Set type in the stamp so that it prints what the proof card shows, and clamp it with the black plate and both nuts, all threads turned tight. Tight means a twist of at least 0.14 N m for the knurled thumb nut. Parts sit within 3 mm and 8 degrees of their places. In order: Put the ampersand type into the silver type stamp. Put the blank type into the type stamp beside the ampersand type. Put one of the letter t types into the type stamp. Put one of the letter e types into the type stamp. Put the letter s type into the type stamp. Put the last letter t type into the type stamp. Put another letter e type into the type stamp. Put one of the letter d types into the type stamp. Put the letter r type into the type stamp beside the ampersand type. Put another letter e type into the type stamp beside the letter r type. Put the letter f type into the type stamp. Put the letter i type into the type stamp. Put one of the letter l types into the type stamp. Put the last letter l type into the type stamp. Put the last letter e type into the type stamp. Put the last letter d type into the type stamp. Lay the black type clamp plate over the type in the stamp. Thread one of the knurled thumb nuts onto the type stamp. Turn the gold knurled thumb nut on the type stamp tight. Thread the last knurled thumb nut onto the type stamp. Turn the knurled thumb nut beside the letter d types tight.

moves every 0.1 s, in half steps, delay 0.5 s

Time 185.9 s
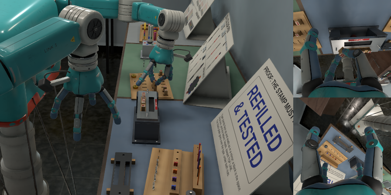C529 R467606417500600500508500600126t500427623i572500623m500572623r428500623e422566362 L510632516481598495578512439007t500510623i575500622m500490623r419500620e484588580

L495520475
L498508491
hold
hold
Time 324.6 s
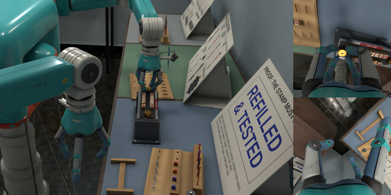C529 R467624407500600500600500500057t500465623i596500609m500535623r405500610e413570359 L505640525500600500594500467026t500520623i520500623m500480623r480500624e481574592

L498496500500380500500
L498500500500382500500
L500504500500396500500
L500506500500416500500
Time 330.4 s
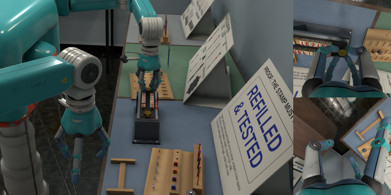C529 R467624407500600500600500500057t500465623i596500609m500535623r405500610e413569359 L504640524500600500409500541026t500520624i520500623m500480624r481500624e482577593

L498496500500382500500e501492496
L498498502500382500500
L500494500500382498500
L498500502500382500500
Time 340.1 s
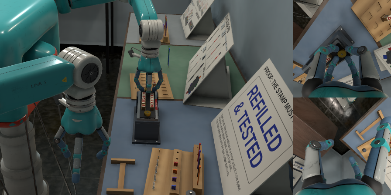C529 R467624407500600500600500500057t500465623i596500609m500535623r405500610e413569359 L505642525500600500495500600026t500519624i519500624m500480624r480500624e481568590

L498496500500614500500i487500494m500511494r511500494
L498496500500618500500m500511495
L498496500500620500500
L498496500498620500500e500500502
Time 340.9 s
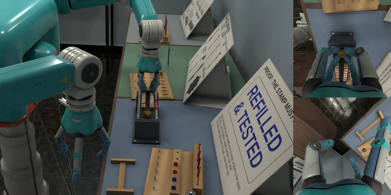C529 R467624407500600500600500500057t500465623i596500609m500535623r405500610e413569359 L505642524500600500577500564017t500515623i516500623m500484623r485500623e481571591

L498496500500618498500
L498496500498620500500
L498496500500620500500t500490495
L498496500500618500500
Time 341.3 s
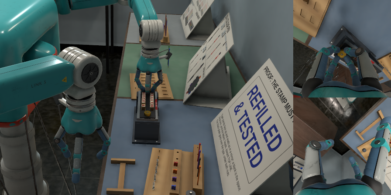C529 R467624407500600500600500500057t500465623i596500609m500535623r405500610e413569359 L504642524499600500595501469017t500515623i515500624m500484623r485500623e482573591

L498494502500620500500t500491496i486500493m500513494r513500494
L500494502500620500500t500492496i487500494m500512494r512500494
L500494502500620500500m500513494e500500500
L500494500500620500500t500491495i486500493r513500493
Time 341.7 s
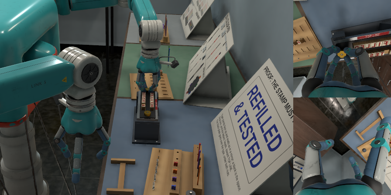C529 R467624407500600500600500500057t500465623i596500609m500535623r405500610e413569359 L504642524500600500535500407017t500515623i515500623m500484623r485500623e482575592

L500494500500620500500t500490495i485500492m501514493r514500493
L498494500500618500500t500489494i484500491m501515492r516500492
L498494500500618500500i484500492
L498494500500620500500
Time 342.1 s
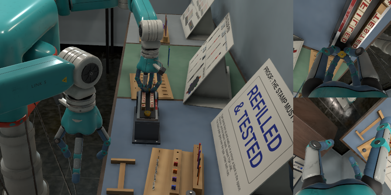C529 R467624407500600500600500500057t500465623i596500609m500535623r405500610e413569359 L504642524500600500450500414017t500515623i515500623m500484623r485500623e482576592

L498494500500620500500
L498496500500620500500e500500498
L498496500500620500500
L498494500500610500500
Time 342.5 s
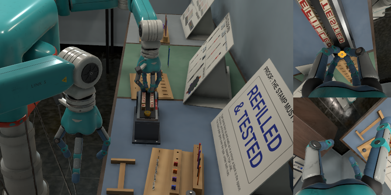C529 R467624407500600500600500500057t500465623i596500609m500535623r405500610e413569359 L504642525500600500404500474017t500515623i515500623m500485623r485500623e482577592

L498494500500570500500
L498494500500526500500
hold
hold
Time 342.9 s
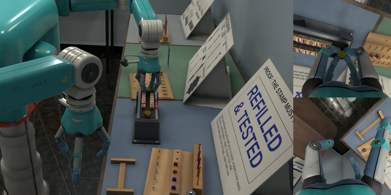C529 R467624407500600500600500500057t500465623i596500609m500535623r405500610e413569359 L504642525500600500426500568017t500515623i515500623m500485623r485500623e482578592

hold
hold
hold
hold
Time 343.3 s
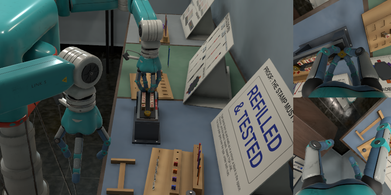C529 R467624407500600500600500500057t500465623i596500609m500535623r405500610e413569359 L504642525500600500461500592017t500515623i515500623m500485623r485500623e482578593

hold
L498490500500498500500t500495497i492500496m500508496r508500496
L498488500500492500500t500499500i499500500m500501500r501500500
L498486500500468500500t500501500i501500500m500499500r499500500
L498484500500440500500t500503500i502500500m500497500r497500500
L498488500500412500500t500504499i503500499m500496499r496500499
L498494500500392500500i504500500e501492496
Re502504500 L498498500500384500500t500502500i503500500m500498500
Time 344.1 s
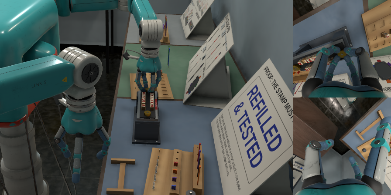C529 R467624407500600500600500500057t500465623i596500609m500535623r405500610e413569359 L504642525500600500460500591018t500515623i516500624m500484623r485500623e482578593

L500498500500382500500e501492496
Re500506500 L500498502500382500500
L500494500500382500500e498488500
L496498501500382500500
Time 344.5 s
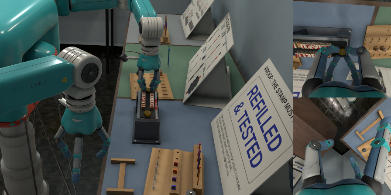C529 R467624407500600500600500500057t500465623i596500609m500535623r405500610e413569359 L504640524500600500420500560024t500519623i518500623m500481623r482500623e482577593

L498492500500382500500
L498496502500380500500
L498498502500382500500
L498498500500382500500
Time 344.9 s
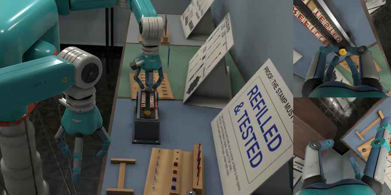C529 R467624407500600500600500500057t500465623i596500609m500535623r405500610e413569359 L504640524500600500403500475027t500520623i520500624m500480623r480500623e482575592

L498496500500380500500
L498496502500380500500
L498496502500384500500
L500496500500384500500
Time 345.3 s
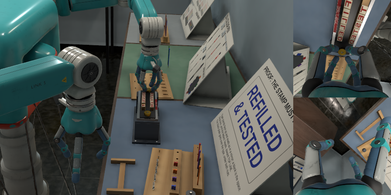C529 R467624407500600500600500500057t500465623i596500609m500535623r405500610e413570359 L504640524500600500458500409027t500520623i520500624m500480623r480500623e481574592

L500496500500382500500e498482498
L500496500500382500500
L498496500502382500500
L498498500502380500500
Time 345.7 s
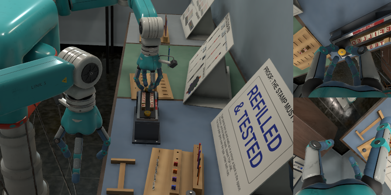C529 R467624407500600500600500500057t500465623i596500609m500535623r405500610e413570359 L504640524500600500553500415027t500520623i520500624m500480623r480500623e481573592

L500496500500380498500
L498496502500382500500
L498496502500382500500
L498498500500382500500
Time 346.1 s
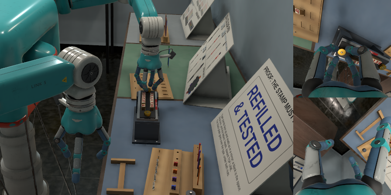C529 R467624407500600500600500500057t500465623i596500609m500535623r405500610e413570359 L504640524500600500599500487027t500520623i520500624m500480623r480500623e481570591

L498500500500384500500
L498504502500396500500
L498506502500414500500
L498504500500450500500
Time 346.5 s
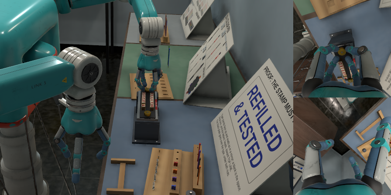C529 R467624407500600500600500500057t500465623i596500609m500535623r405500610e413570359 L505640525500600500572500569027t500520623i520500624m500480623r480500623e481568591

hold
L500498500500498500500
hold
Lt500496500i495500500m500504500r504500500
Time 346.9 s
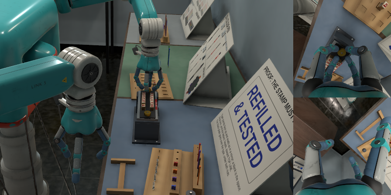C529 R467624407500600500600500500057t500465623i596500609m500535623r405500610e413570359 L504641525500600500504500600027t500520623i520500624m500480623r480500623e481567590

L498496500500502500500t500495500i494500500m500505500r505500500
L496496499500506500500t500495500i494500500m500505500
L496496499500514500500t500495500i499500499m500505500r505500500e501496496
L498496500500528500500t500501500m500501500r503500500
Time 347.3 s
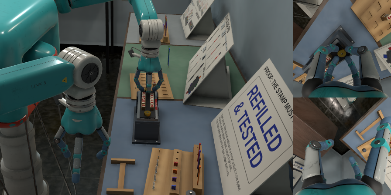C529 R467624407500600500600500500057t500465623i596500609m500535623r405500610e413570359 L505642525500600500496500600027t500520623i520500624m500480623r480500623e481567590

L498498500500562500500t500493496i488500494m500511495r510500495
L498498500500594500500t500487492i478500489m500519489r518500489
L498498500500606500500t500486493m500519489
L498496500500610500500i481500490
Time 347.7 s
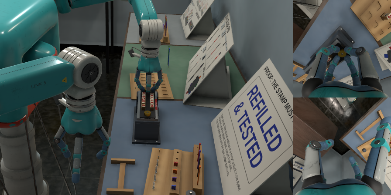C529 R467624407500600500600500500057t500465623i596500609m500535623r405500610e413570359 L504642524500600500501500600019t500516624i517500624m500483624r483500624e481567589

L498496500500610500500
L498496500498610500500
L498496500498610500500e499502504
L498496500500610498500
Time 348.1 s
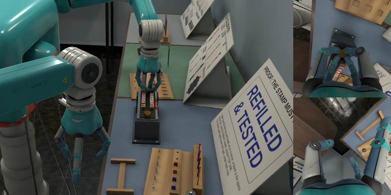C529 R467624407500600500600500500057t500465623i596500609m500535623r405500610e413570359 L504642524500600500558500581017t500515623i515500623m500485623r485500623e481569590

L498496500500610498500
L498496500500610500500
L498496500500610500500
L498496500500612500500
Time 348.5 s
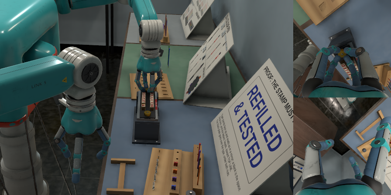C529 R467624407500600500600500500057t500465623i596500609m500535623r405500610e413570359 L504642524500600500599500513017t500515623i515500623m500485623r485500623e481570591

L498496500500612500500
L500496500500610500500
L498496500500610500500
L498496500500612500500
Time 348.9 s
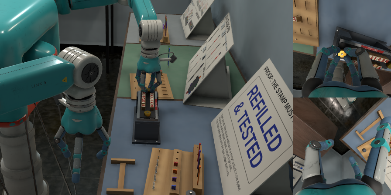C529 R467624407500600500600500500057t500465623i596500609m500535623r405500610e413570359 L504642524500600500583500444017t500515623i515500623m500485623r485500622e481572591

L498496500500610500500e500502502
L498496500500610500500t500486492i479500488m500521487r520500488
L498496500500610500500t500484491i477500487m500523486r522500487
L500496500500606500500t500483490i475500485m500525484r524500485
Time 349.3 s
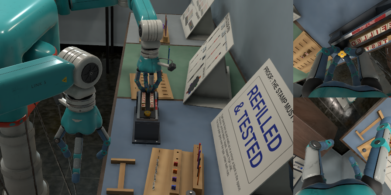C529 R467624407500600500600500500057t500465623i596500609m500535623r405500610e413570359 L504642524500600500514500401017t500515623i515500623m500485623r485500622e482574592

L498496500500582500500
L498496500500554500500
L498498500500494500500
L498498500500474500500
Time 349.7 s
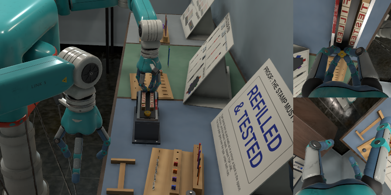C529 R467624407500600500600500500057t500465623i596500609m500535623r405500610e413570359 L504642524500600500430500429016t500515623i515500623m500485623r485500622e482575592

hold
hold
hold
L498496500500514500500
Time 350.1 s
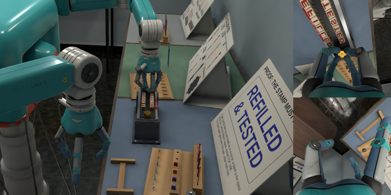C529 R467624407500600500600500500057t500465623i596500609m500535623r405500610e413570359 L504642524500600500410500456016t500515623i515500623m500485623r485500622e482576592

L498498500500528500500t500479486i470500479m500531477r530500478
L498498500500532500500t500478485i469500478m500532476r531500477
L498498500500532500500
L498498500500500500500m500532476
hold
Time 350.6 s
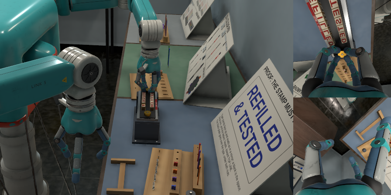C529 R467624407500600500600500500057t500465623i596500609m500535623r405500610e413570359 L504642524500600500412500453016t500515623i515500623m500485623r485500622e482576592

hold
hold
hold
Lt500479487i470500479m500531477r530500478
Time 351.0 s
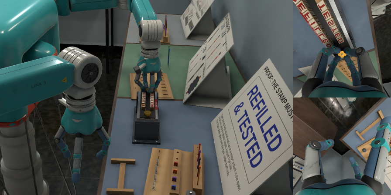C529 R467624407500600500600500500057t500465623i596500609m500535623r405500610e413570359 L504642524500600500404500471015t500514622i514500623m500485623r485500622e482577592

L498496500t500489495i484500492m500517491r516500492
L498494502t500501500i500500501m500500501r500500501
L498488500t500502500i501500500m500499500r499500500
L498484500t500502499i502500499m500498499r497500499
L500476500t500503500i503500499m500497499r497500499
L497470504t500503500i505500500m500496500
L494460511t500503500r497500500
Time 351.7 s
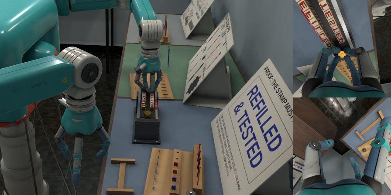C529 R467624407500600500600500500057t500465623i596500609m500535623r405500610e413570359 L504642524500600500406500465017t500515623i515500624m500484623r485500623e482576592

L488452522t500502500r498500500
L475452544t500502501r498500501
L463458568m500499500
L458468584
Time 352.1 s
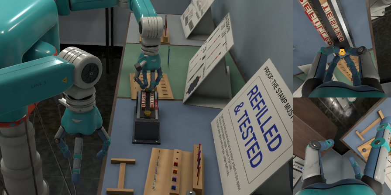C529 R467624407500600500600500500057t500465623i596500609m500535623r405500610e413570359 L504638525500600500406500466024t500518622i518500623m500481623r482500622e481574593

L457478589
L457482588
R498498500 L457484588e439482576
L457486589e431482574
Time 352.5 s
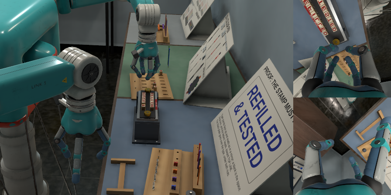C529 R467624407500600500600500500057t500465623i596500609m500535623r405500610e413570359 L499629534500600500406500466028t500521623i521500623m500480623r479500623e477569603

L455488585e426486569
L461488578
L469488565
L481490537
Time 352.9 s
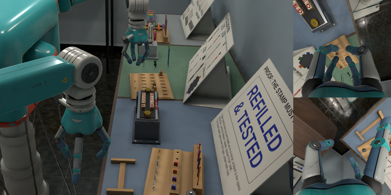C529 R467624407500600500600500500057t500465623i596500609m500535623r405500610e413570359 L491626551500600500406500466029t500521623i521500623m500479623r479500623e468567617

L493496513
hold
hold
L498496500
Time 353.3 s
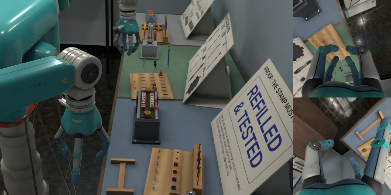C529 R467624407500600500600500500057t500465623i596500609m500535623r405500610e413570359 L483624569500600500406500466029t500521623i521500623m500479623r479500623e452564632

hold
hold
hold
hold
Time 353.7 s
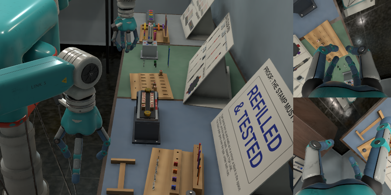C529 R467624407500600500600500500057t500465623i596500609m500535623r405500610e413570359 L481623572500600500406500466029t500521623i521500623m500479623r479500623e447563635

hold
hold
hold
hold
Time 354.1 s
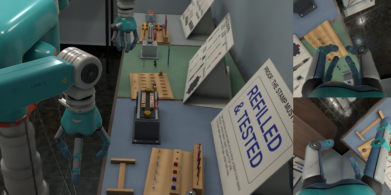C529 R467624407500600500600500500057t500465623i596500609m500535623r405500610e413570359 L481623572500600500406500466029t500521623i521500623m500479623r479500623e447563635

hold
hold
hold
hold
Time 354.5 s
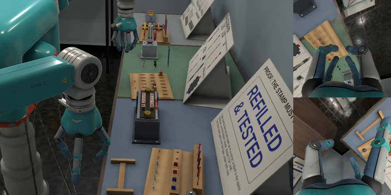C529 R467624407500600500600500500057t500465623i596500609m500535623r405500610e413570359 L481623572500600500406500466029t500521623i521500623m500479623r479500623e447563635

done
